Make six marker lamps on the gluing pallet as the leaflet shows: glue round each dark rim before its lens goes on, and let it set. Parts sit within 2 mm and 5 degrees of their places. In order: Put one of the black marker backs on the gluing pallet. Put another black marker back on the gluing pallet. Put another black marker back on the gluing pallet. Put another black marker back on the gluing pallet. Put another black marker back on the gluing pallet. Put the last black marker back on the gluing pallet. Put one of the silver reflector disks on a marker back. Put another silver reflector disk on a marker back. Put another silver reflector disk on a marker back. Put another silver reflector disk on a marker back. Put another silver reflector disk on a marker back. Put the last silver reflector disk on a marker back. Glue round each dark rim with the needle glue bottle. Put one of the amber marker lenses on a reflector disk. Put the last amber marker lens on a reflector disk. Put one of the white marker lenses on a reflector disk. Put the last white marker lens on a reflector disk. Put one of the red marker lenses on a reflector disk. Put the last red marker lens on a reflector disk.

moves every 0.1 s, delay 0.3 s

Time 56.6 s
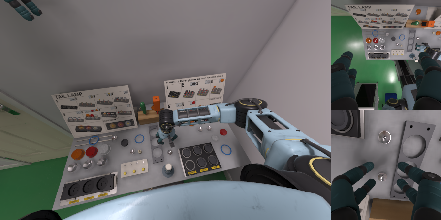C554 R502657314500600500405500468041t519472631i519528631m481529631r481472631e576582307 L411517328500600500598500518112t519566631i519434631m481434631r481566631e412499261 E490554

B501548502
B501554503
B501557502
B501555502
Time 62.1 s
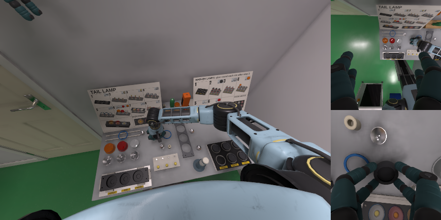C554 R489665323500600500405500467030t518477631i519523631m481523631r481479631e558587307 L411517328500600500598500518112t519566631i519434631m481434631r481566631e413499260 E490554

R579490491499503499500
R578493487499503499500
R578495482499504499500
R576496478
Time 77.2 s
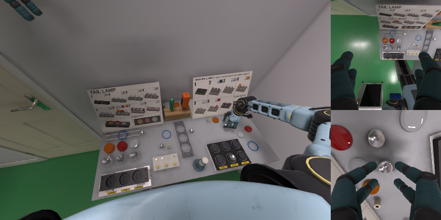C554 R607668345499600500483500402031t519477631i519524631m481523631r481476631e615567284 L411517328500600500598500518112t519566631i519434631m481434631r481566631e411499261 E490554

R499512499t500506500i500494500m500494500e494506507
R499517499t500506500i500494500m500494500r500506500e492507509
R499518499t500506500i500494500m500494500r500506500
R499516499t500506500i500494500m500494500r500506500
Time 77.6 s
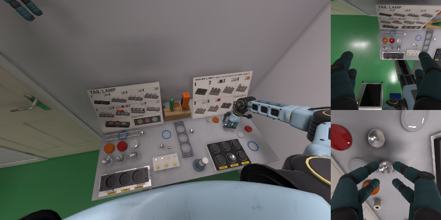C554 R607669345500600500483500402022t519482631i519519631m481519631r481481631e614567284 L411517328500600500598500518112t519566631i519434631m481434631r481566631e412499261 E490554

R499512499t500505500i500494500m500494500r500506500
Rt500504498i500495498m500495498r500505498
Rt500504498i500494498m500494498r500506498
hold
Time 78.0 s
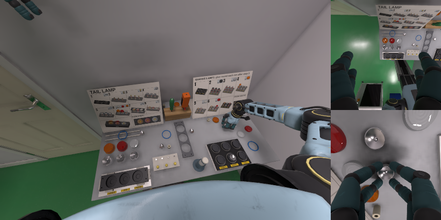C554 R607674345499600500483500402009t519488632i519513631m481513631r481487631e612569286 L410517328500600500598500518112t519566631i519434631m481434631r481566631e412499261 E490554

Ri500496498
hold
hold
hold
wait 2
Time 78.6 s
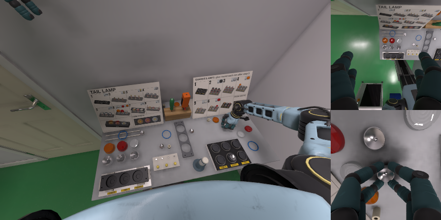C554 R607675345500600500483500402005t519490631i519511630m481511631r481489631e612570287 L411517328500600500598500518112t519566631i519434631m481434631r481566631e412499261 E490554

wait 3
R500499498
R500496498
R500486497
R500474493
R502464479
R503461462
R505467446
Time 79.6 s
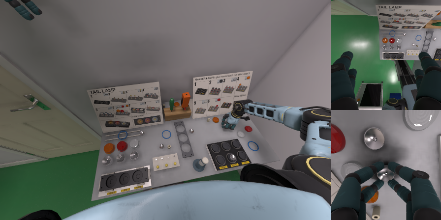C554 R607673345500600500483500402005t519490631i519511630m481511631r481489631e612569286 L411517328500600500598500518112t519566631i519434631m481434631r481566631e412499261 E490554

R505476436
R505486431
R505494431
R504502442
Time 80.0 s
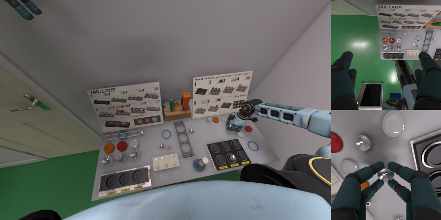C554 R608663334500600501483501402005t519490631i519511630m481511631r481489631e620561276 L411517328500600500598500518112t519566631i519434631m481434631r481566631e412499261 E490554

R503507456
R501507473
hold
hold
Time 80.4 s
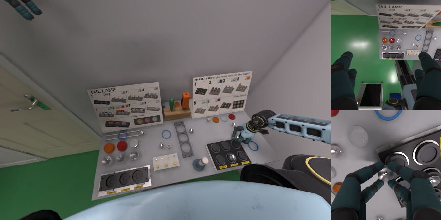C554 R610661315500600501483501402005t519490631i519511630m481511631r481489631e625553263 L410517328500600500598500518112t519566631i519434631m481434631r481566631e412499261 E490554

hold
hold
R499503498
R500507498
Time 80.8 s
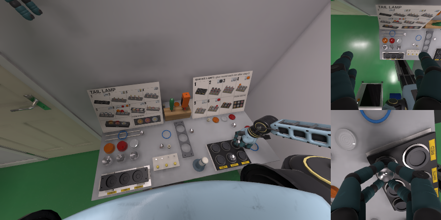C554 R610663310500600500483500402005t519490631i519511630m481511631r481489631e625552260 L410517329500600500598500518112t519566631i519434631m481434631r481566631e412499261 E490554

R500508498
R500507499
R499506499
R499505499
hold
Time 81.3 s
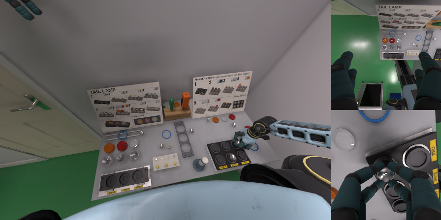C554 R610664310500600500483500402005t519490631i519511630m481511631r481489631e625552261 L410517328500600500598500518112t519566631i519434631m481434631r481566631e412499261 E490554

hold
hold
hold
Rt500502500i500497499m500497499r500503499
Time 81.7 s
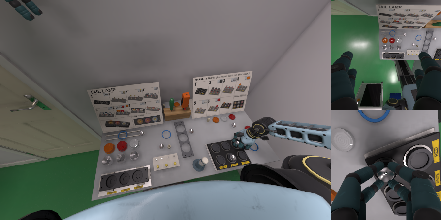C554 R611666310500600500483500402005t519490631i519511630m481511631r481489631e625553262 L411517328500600500598500518112t519566631i519434631m481434631r481566631e412499261 E490554

Rt500501500i500499500m500499500r500501500
Rt500499500i500501500m500501500r500499500
Rt500496500i500503500m500503500r500496500
Rt500494500i500505500m500506500r500494500
R500502499t499487500i500513500m500513500r500487500
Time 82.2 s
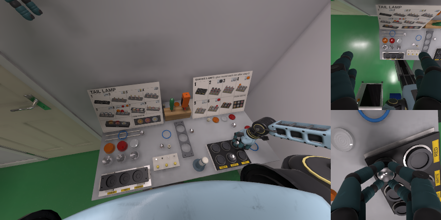C554 R611666310500600500483500402006t519490631i519512631m481511631r481489631e625553262 L410517329500600500598500518112t519566631i519434631m481434631r481566631e412499262 E490554

Rt499485500i500515500m500515500r500486500
Rt499486500i500515500m500514500r500486500
Rt500495500i500505500m500505500r500489500
Ri500499500m500499500r500496501
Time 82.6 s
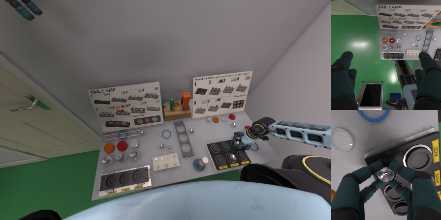C554 R611666310500600500483500402014t519485630i519515630m481515630r481485630e625553262 L410517329500600500598500518112t519566631i519434631m481434631r481566631e412499262 E490554

Rt500504500i500493499m500493499r500506500
Rt500503501i500497501m500497501r500503501
Rt500500501i500501500m500501500r500501500
Rt500503500i500496500m500496500r500503500
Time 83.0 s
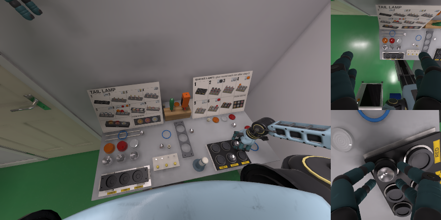C554 R610666310500600500483500402037t518473630i519527631m481526631r481472630e625553262 L410517328500600500598500518112t519566631i519434631m481434631r481566631e412499261 E490554

R500498500t500501500i500500501m500499500r500500501
R501489504500499500500t500504499i500495499m500494499r500505499
R503480511500497500500t500499500i500501500m500502500r500500501
R509477528501495500500t500499500r500500499
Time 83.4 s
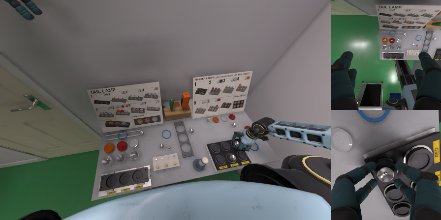C554 R610666310500600500483500402032t518476631i519524631m481523631r481476631e625553262 L410517328500600500598500518112t519566631i519434631m481434631r481566631e412499261 E490554

R515481545500493500500r500499500
R520489559500492500500
R522496567500492500500
R522504568500492500500
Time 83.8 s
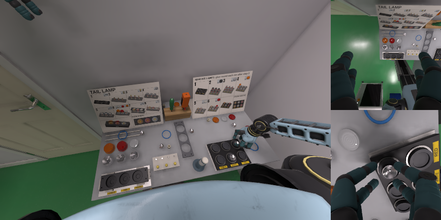C554 R611662313500600500485500401029t518477631i519522631m481521631r481478631e625552261 L410517328500600500598500518112t519566631i519434631m481434631r481566631e412499261 E490554

R520512564501492499500e475528552
R516519550501493499500
R511522534
R506517519502497499500
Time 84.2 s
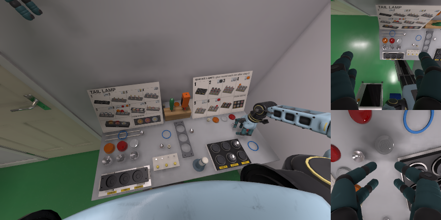C554 R618660332499600499493499400030t518477631i519523631m481523631r481477631e622558271 L410517329500600500598500518112t519566631i519434631m481434631r481566631e412499261 E490554

hold
R501504502501499499500
hold
hold
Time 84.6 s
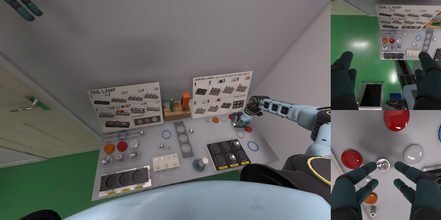C554 R622667345499600499499499400030t518477631i519523631m481523631r481477631e615566283 L410517328500600500598500518112t519566631i519434631m481434631r481566631e411499260 E490554

R499500499
R499501499t500504500i500496500m500496500r500504500
R499506499
R499512499t500505500
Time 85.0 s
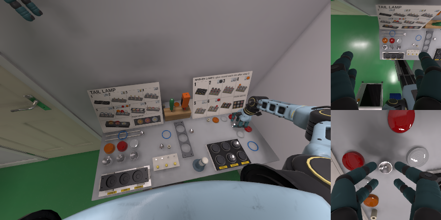C554 R623668346499600500500500400030t518477631i519523631m481523631r481477631e614567285 L411517328500600500598500518112t519566631i519434631m481434631r481566631e411499261 E490554

R499517498t500504500i500496500m500496500r500504500
R500518498t500504500i500496500m500496500r500504500
R500516499t500504500r500504500
R500512499t500504500i500496500m500496500r500504500
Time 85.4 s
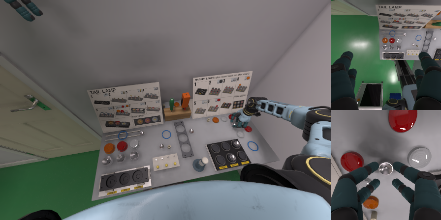C554 R623670346499600500500500400022t518481631i519519631m481520631r481481631e613568285 L411517328500600500598500518112t519566631i519434631m481434631r481566631e411499261 E490554

Rt500504500i500496500m500496500r500504500
Rt500504500r500504500
Rt500504500i500496500m500496500r500504500
Ri500501500m500499500r500499500
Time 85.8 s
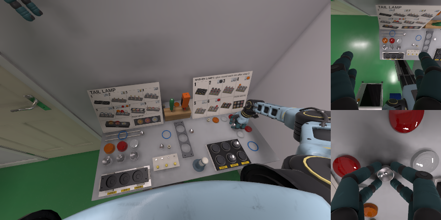C554 R623675346499600500500500400014t518486631i519515631m481516631r481485631e610572287 L411517328500600500598500518112t519566631i519434631m481434631r481566631e411499260 E490554

Rt500502499i500496498m500496498r500504498
Rm500496498r500505498
Ri500495498
Ri500496499m500497499r500504499
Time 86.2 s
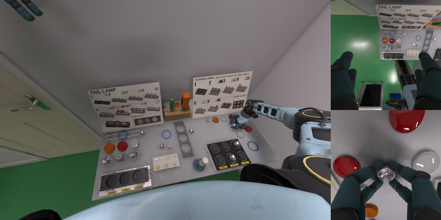C554 R623675347500600500500500400010t519488631i519514631m481514631r481487631e610572288 L411517328500600500598500518112t519566631i519434631m481434631r481566631e412499261 E490554

hold
hold
hold
hold
hold
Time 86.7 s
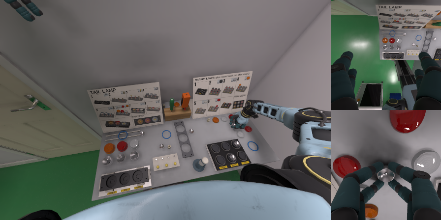C554 R623675346500600500500500400007t519488630i519511630m481512630r481489630e610573288 L411517328500600500598500518112t519566631i519434631m481434631r481566631e412499261 E490554

hold
R499499498
R499495498
R499486496500500500500
R498475493t500502500i500499500r500501500
R496466480
R493463465m500497499
R490467450t500503499r500502499
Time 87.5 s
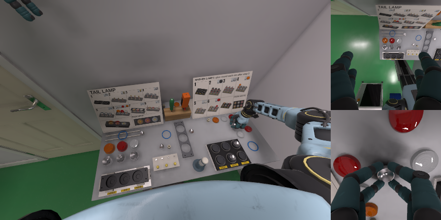C554 R623674346500600500500500400006t519488630i519511630m481512630r481490630e611572287 L411517328500600500598500518112t519566631i519434631m481434631r481566631e411499260 E490554

R488474439
R487482434
R487488431
R486493430
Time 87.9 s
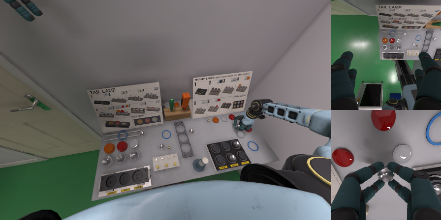C554 R621664336501600501500501400005t519489631i519511630m481512630r481490630e619562277 L410517328500600500598500518112t519566631i519434631m481434631r481566631e411499260 E490554

R486496430e508476458
R486500431e504478463
R487503435e502482468
R489507446
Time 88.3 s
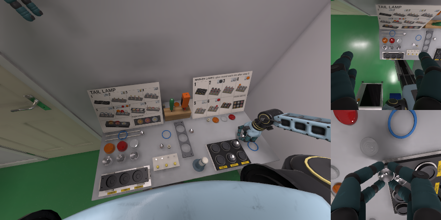C554 R618660316501600501500501400005t519490630i519511630m481512630r481491630e625553262 L410517328500600500598500518112t519566631i519434631m481434631r481566631e411499261 E490554

R491510460i500497499m500497499r500501500
R494509476
hold
hold
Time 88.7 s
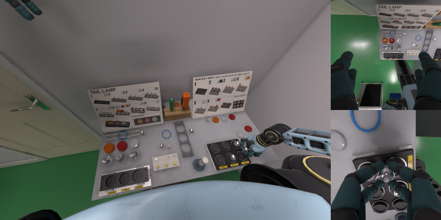C554 R614661298500600501500501400006t519490630i519512630m481512630r481490630e626546252 L410517328500600500598500518112t519566631i519434631m481434631r481566631e412499262 E490554

hold
hold
hold
R500503499
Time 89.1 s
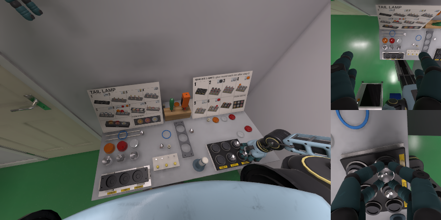C554 R613663294500600500500500400005t519490630i519511630m481511630r481489630e626545250 L410517329500600500598500518112t519566631i519434631m481434631r481566631e412499261 E490554

R500506499
R500508499
R500507499
R500506499
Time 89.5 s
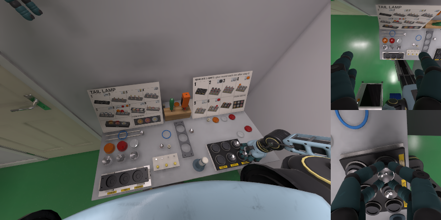C554 R613663294500600500500500400005t519490630i519511630m481511630r481489630e626545251 L410517329500600500598500518112t519566631i519434631m481434631r481566631e412499261 E490554

R499505499
hold
hold
hold
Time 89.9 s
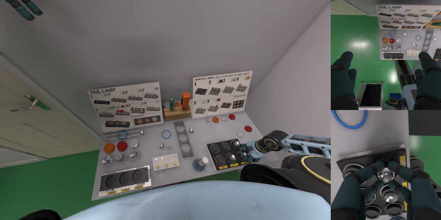C554 R614666293500600500500500400005t519490630i519511630m481511630r481489630e626547252 L410517329500600500598500518112t519566631i519434631m481434631r481566631e412499261 E490554

hold
R499500499
R499498499t499501500i501497499m501498500r501503499
hold
R499498500
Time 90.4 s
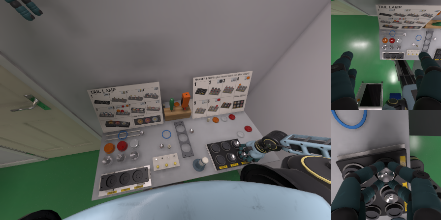C554 R614666294500600500500500400005t519490630i519511630m481511630r481489630e626547253 L410517329500600500598500518112t519566631i519434631m481434631r481566631e412499261 E490554

R499500500
R499502500
Ri501497499m501498499r501502499
hold
hold
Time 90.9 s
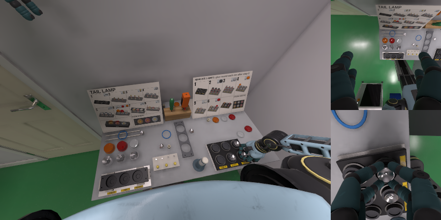C554 R613666294500600500500500400006t519490631i519511630m481511630r481489630e626547253 L410517329500600500598500518112t519566631i519434631m481434631r481566631e412499261 E490554

hold
Rt500501500i501498500m501499500r501501500
Rt500499500i500499500m500500501r500500501
Rt500498500i500502500m500502500r500498500
Rt500495500i500505500m500505500r500496500
Rt500488500i500512500m500512500r500488500
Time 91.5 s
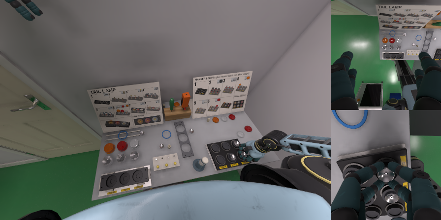C554 R613666294500600500500500400005t519490630i519511630m481512630r481489630e626547253 L410517329500600500598500518112t519566631i519434631m481434631r481566631e412499262 E490554

Rt499486501i500514501m500514501r500486501
Rt499486501i500514501m500514501r500485501
Rt500494501i500512501m500511501r500494501
R498495499t500500501i500506501m500502500r500499500
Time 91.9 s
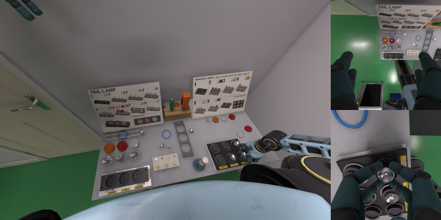C554 R613666294500600500500500400012t519486630i519514630m481514630r481486630e626547253 L410517329500600500598500518112t519566631i519434631m481434631r481566631e412499262 E490554

R495483501500499500500t500503500i500499500m500497500r500502500
R485474508500498499500i500496500r500502500
R469471517500497499500i500496500
R454475526500496500500i500497500
